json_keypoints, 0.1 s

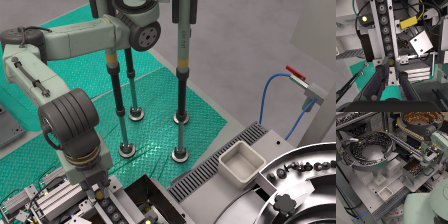R 759 -5 366, 5 0 -100, 59 -81 2, 13. Camera 1038 176 1029, -60 -6 -80, -10 100 0
{"arm": {"points": [753.5, -5.9, 486.1, 749.4, 7.8, 365.9, 768.8, -18.7, 366.7]}}

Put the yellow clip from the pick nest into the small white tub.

{"arm": {"points": [758.2, -3.1, 483.5, 744.7, 4.7, 363.4, 769.6, -16.7, 363.7]}}
